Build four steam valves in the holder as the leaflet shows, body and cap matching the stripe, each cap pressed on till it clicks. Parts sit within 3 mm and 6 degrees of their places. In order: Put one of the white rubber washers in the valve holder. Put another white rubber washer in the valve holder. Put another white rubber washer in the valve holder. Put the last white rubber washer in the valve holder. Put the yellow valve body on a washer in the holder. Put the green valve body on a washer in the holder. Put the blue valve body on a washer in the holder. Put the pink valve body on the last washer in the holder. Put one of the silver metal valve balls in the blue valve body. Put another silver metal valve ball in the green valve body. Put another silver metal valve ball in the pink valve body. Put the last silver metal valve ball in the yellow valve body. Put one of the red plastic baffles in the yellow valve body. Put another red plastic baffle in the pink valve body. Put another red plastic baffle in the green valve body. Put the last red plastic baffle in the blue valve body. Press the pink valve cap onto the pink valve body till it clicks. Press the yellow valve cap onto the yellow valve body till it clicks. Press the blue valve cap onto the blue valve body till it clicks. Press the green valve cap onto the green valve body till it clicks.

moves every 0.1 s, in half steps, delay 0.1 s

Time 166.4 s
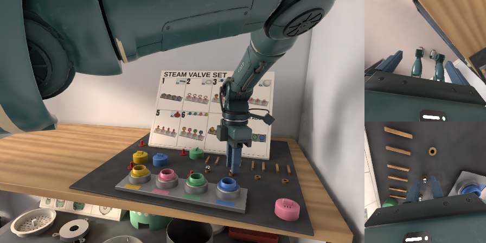C515 R531575399500600500514500401025e530482334 L347524377499600500596500527110e287486335

hold
R500500500
R502500499500500500485
hold
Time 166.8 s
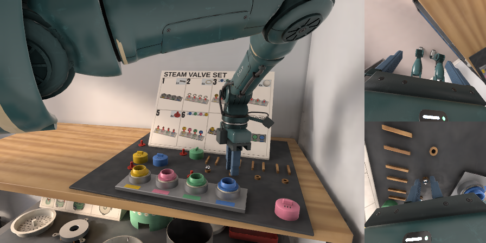C515 R531576399500600500514500401016e530483335 L347524377499600500596500527110e287486335

R500500500
hold
R498498501
R497484499
R492466496
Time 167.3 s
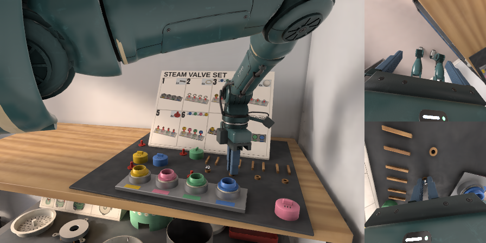C515 R531576399500600500514500401013e530482334 L347524377499600500596500527110e287486335

R468450488
R439444479e497464474
R420458472
R407476467
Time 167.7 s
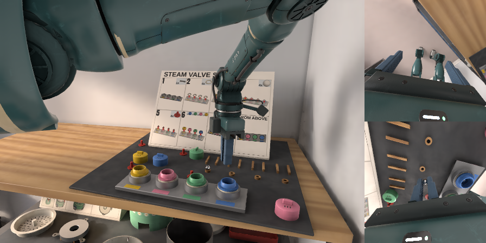C515 R522565396500600501514500401013e530474329 L347524377499600500596500528110e287486335

R402490463
R402496463
R402500465
R407502467
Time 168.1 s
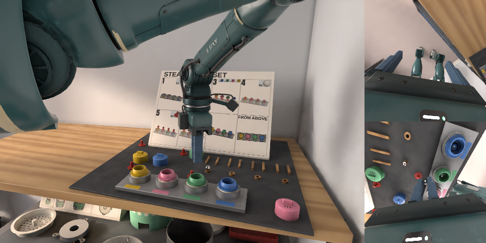C515 R501563389501600501514500401013e529472329 L347524377499600500596501527110e287486335

R432508476499500503500
R458512483
R480514492
R493514498
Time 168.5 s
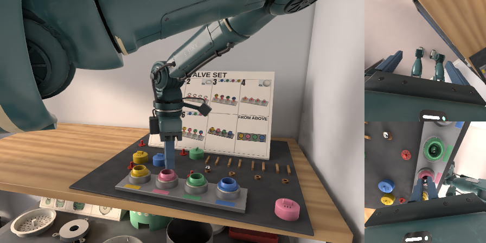C515 R488565384500600500513500401013e529475332 L347524377499600500596501527110e287486335

R498510501
R500504500
hold
hold
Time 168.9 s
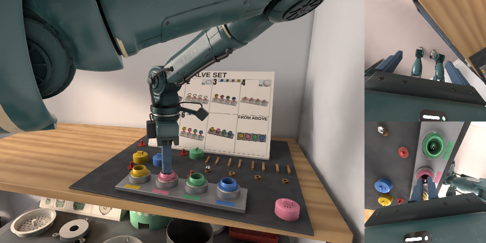C515 R487566384500600500513500401013e529476332 L347524377499600500596500527110e287486335

hold
R500500500500500500514
R500500500500500500507
hold
hold
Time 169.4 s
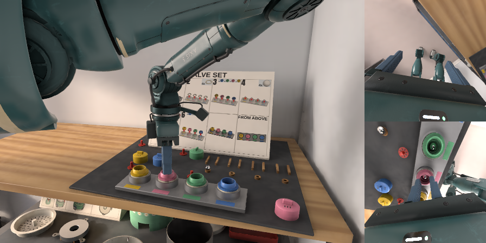C515 R487566384500600500513500401020e529476332 L347524377499600500596500527110e287486335

R503492501
R506478504
R524472519
R553478541
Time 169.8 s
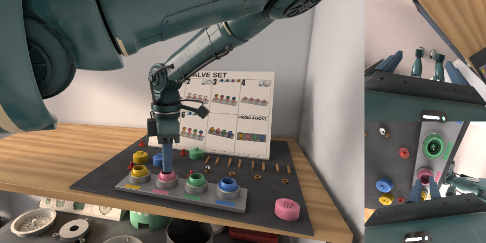C515 R488563385500600500514500401020e529474331 L347524377499600500596500528110e287486335

R573488556
R580498563499500498500
R579510561499500498506
R576522558
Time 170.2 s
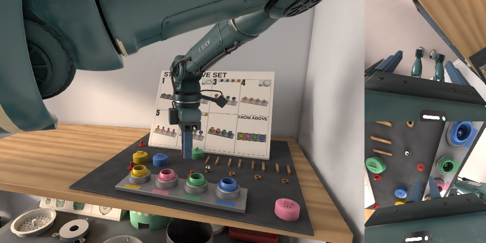C515 R504561397500600500513500401020e530478333 L347524377499600500596500527110e287486335

R559530545502500499500
R535534526
R514528510
R503514503
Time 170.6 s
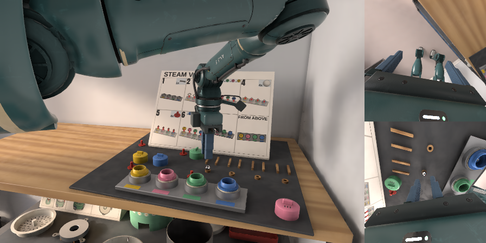C515 R515568405499600500513500401026e530485337 L347524377499600500596500527110e287486335

hold
R500500500
hold
hold
R500512500
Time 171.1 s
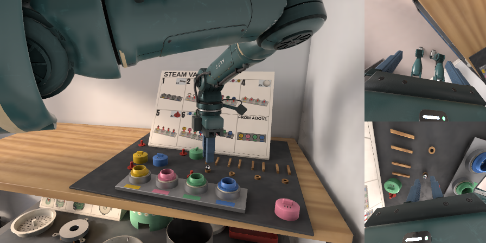C515 R515569405500600500513500401026e530485337 L347524377499600500596500528110e287486335

R500526500500500500503
R498532501
R501528502500500500496
R500520500
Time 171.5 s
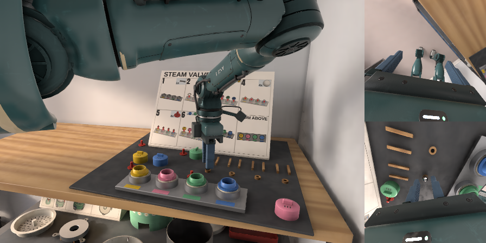C515 R515575405500600500513500401025e530488338 L347524377499600500596500527110e287486335

R500512500
hold
hold
R500500500500500500486
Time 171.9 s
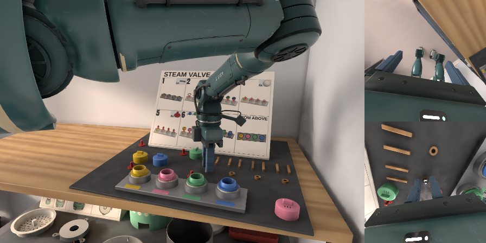C515 R515576405500600500513500401025e530489339 L347524377499600500596500527110e287486335

hold
hold
R500500500500500500496
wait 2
R500496500
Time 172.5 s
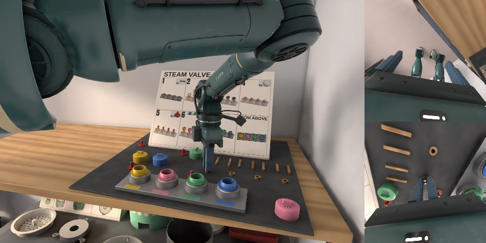C515 R515576405500600500513500401013e530489339 L347524377499600500596500527110e287486335

R497482499
R490464497
R466450489
R438446480
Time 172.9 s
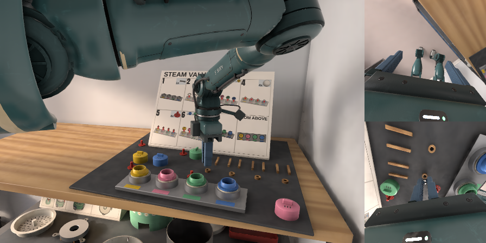C515 R512569404500600500513500401013e530485337 L347524377499600500596501527110e287486335

R416458473
R404474469
R400490466
R400498466
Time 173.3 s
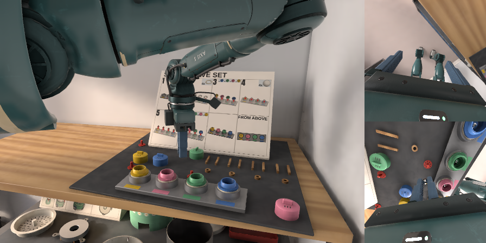C515 R492563398501600500513500401013e530485337 L347524377499600500596501528110e287486335

R399502466
R406502470
R430506476
R454512485
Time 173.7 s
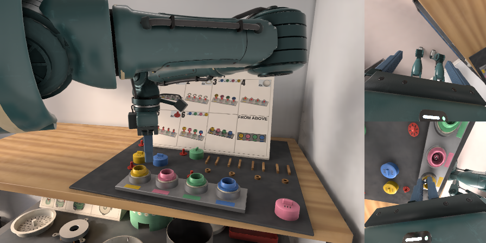C515 R472563391500600500513500401013e529499343 L347524377499600500596501527110e287486335

R478516493
R493516498498498501500
hold
R502502499500500500500
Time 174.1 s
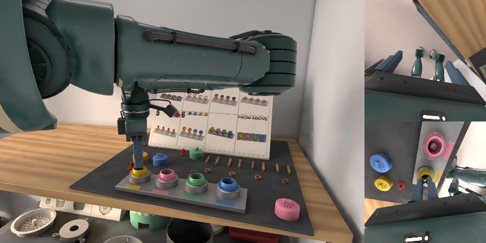C515 R469566391500600499514500401013e528504344 L347524377499600500596500527110e287486335

hold
R500500500
hold
hold
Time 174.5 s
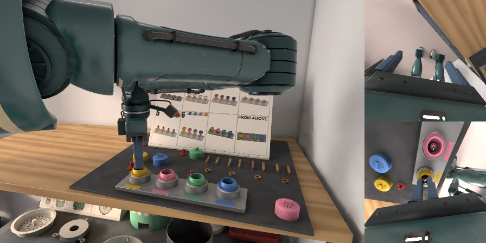C515 R469566390500600500513500401013e528503344 L347524377499600500596500527110e287486335

R500500500500500500514
R500500500500500500508
hold
hold
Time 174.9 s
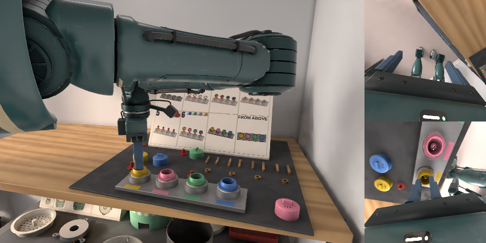C515 R469566391500600500513500401021e528503344 L347524377499600500596500528110e287486335

R500498500
R498486505
R495472515500498500500
R480474545500488500500e477552536
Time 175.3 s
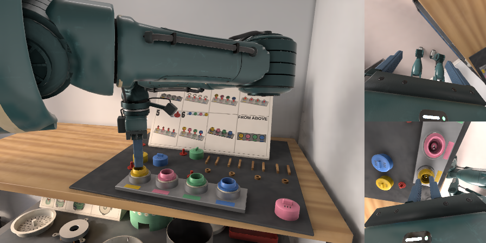C515 R469563392500600500514500401021e528505345 L347524377499600500596500527110e287486335

R466486578502478499500
R460504591502472499500
R464520583500472500500
R475532556500478500500
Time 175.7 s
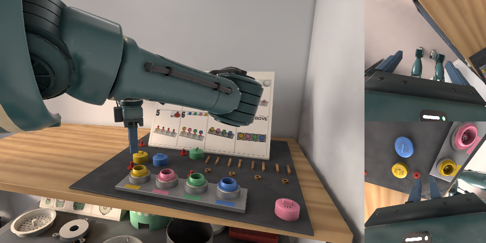C515 R461564411500600499534499406021e516521359 L347524377499600500596501528110e287486335

R489534527502484499500
R497522510
hold
hold
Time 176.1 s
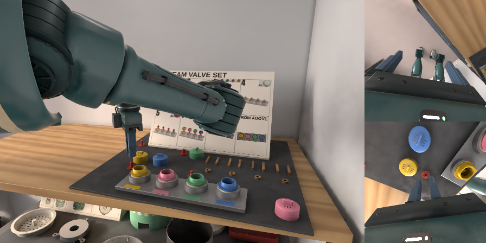C515 R460568413500600500539500408021e513524361 L347524377499600500596500527110e287486335

hold
hold
R499512498500500500503
R497524497
R497528499500500500495
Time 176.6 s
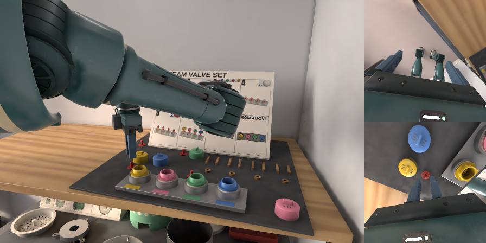C515 R459571412500600500539500408024e513525361 L347524377499600500596500527110e287486335

R499526498
R499520498
R500510500
R500504500
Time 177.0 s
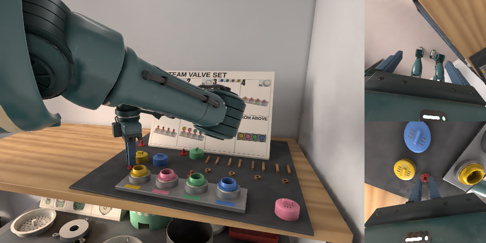C515 R459575412500600500539500408019e513526360 L347524377499600500596500527110e287486335

hold
hold
R500500500500500500488
hold
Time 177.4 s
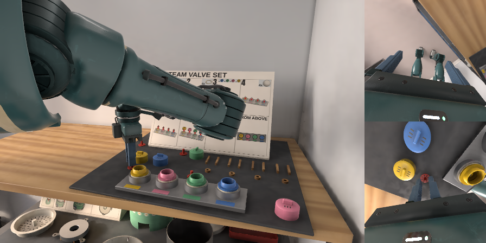C515 R459575412500600500539500408014e513526360 L347524377499600500596500527110e287486335

hold
hold
R500496500
R502482499
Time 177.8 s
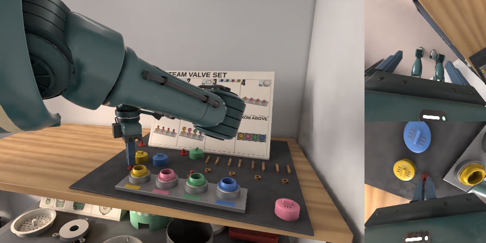C515 R459575412500600500539500408007e513526360 L347524377499600500596500527110e287486335

R504464494
R513448470
R525440444
R536452423
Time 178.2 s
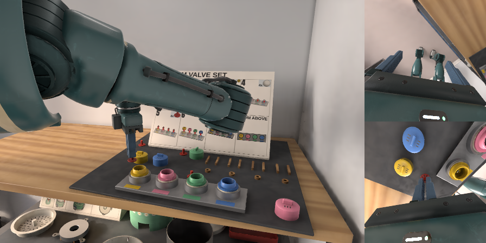C515 R463563404500600501539501408007e519519356 L347524377499600500596500527110e287486335

R540472416498500501500
R532488429
R521496452
R510500475
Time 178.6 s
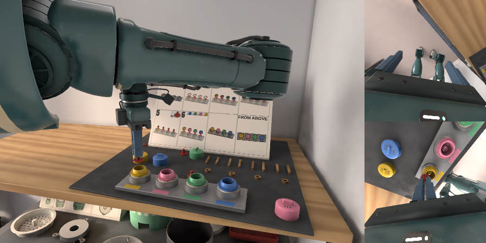C515 R469560392500600501539501408007e528502345 L347524377499600500596500527110e287486335

hold
hold
hold
hold
hold
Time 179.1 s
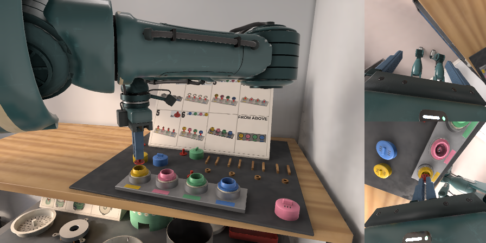C515 R469560390500600500539500408007e529501344 L347524377499600500596500527110e287486335

hold
R500510500
R500518500
R501520497
R499520498
